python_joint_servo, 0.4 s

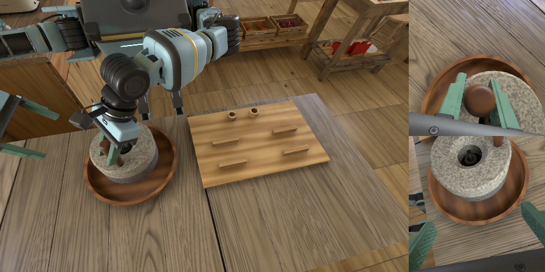R joints 141 62 -92 93 129 -82 132, 517 -277 215, 8 59 -80, 99 -13 1, 110. L joints 139 -1 -94 60 -72 63 3, 609 -134 203, 28 -47 -84, -86 -51 0, 28. Torso joints 383. Base. Camera 877 26 634, -52 16 -84, 26 97 3
right.servo_j([2.455, 1.080, -1.601, 1.619, 2.247, -1.440, 2.304])
right.gripper.move(0.110)
left.servo_j([2.426, -0.013, -1.639, 1.054, -1.252, 1.105, 0.048])
left.gripper.move(0.028)
torso.move(0.383)
base.move(0.000, 0.000, 0.000)

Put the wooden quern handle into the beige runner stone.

right.servo_j([2.448, 1.081, -1.604, 1.621, 2.245, -1.435, 2.301])
left.servo_j([2.417, -0.007, -1.671, 1.075, -1.245, 1.071, 0.054])
left.gripper.move(0.000)
torso.move(0.386)
